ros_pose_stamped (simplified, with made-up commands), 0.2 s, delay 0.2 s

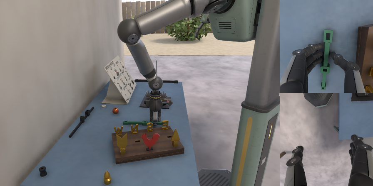R 460 -371 434, 0 0 -100, 76 65 0, 126, tips 0 -75 145, 23 74 147, 0 74 147, -23 74 147. L 314 301 19, 2 -1 -100, -71 70 -2, 20, tips 0 19 144, 23 -19 146, 0 -19 146, -23 -19 146. Base. Camera -440 1050 609, 71 -60 -36, -65 -76 -2
right_pose: {position: {x: 0.4595, y: -0.3713, z: 0.4336}, orientation: {x: 0.421, y: 0.907, z: -0.001, w: 0.000}}
right_gripper: {position: 0.1261}
right_thumb: {thumb_x: 0.0000, thumb_y: -0.0753, thumb_z: 0.1451}
right_index: {index_x: 0.0230, index_y: 0.0736, index_z: 0.1467}
right_middle: {middle_x: 0.0000, middle_y: 0.0736, middle_z: 0.1467}
right_ring: {ring_x: -0.0230, ring_y: 0.0737, ring_z: 0.1467}
left_pose: {position: {x: 0.3139, y: 0.3012, z: 0.0191}, orientation: {x: -0.385, y: 0.923, z: -0.010, w: 0.007}}
left_gripper: {position: 0.0197}
left_thumb: {thumb_x: 0.0000, thumb_y: 0.0188, thumb_z: 0.1442}
left_index: {index_x: 0.0230, index_y: -0.0190, index_z: 0.1463}
left_middle: {middle_x: 0.0000, middle_y: -0.0186, middle_z: 0.1462}
left_ring: {ring_x: -0.0230, ring_y: -0.0193, ring_z: 0.1461}
base: {forward: 0.0000, left: 0.0000, turn_left: 0.000}

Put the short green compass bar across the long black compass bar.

right_pose: {position: {x: 0.4594, y: -0.3713, z: 0.4337}, orientation: {x: 0.421, y: 0.907, z: -0.001, w: 0.000}}
left_pose: {position: {x: 0.3143, y: 0.3004, z: 0.0189}, orientation: {x: -0.385, y: 0.923, z: -0.010, w: 0.007}}
left_gripper: {position: 0.0242}
left_thumb: {thumb_x: 0.0000, thumb_y: 0.0219, thumb_z: 0.1454}
left_index: {index_x: 0.0230, index_y: -0.0198, index_z: 0.1468}
left_middle: {middle_x: 0.0000, middle_y: -0.0194, middle_z: 0.1468}
left_ring: {ring_x: -0.0230, ring_y: -0.0200, ring_z: 0.1467}
base: {forward: 0.0001, left: -0.0001, turn_left: 0.000}
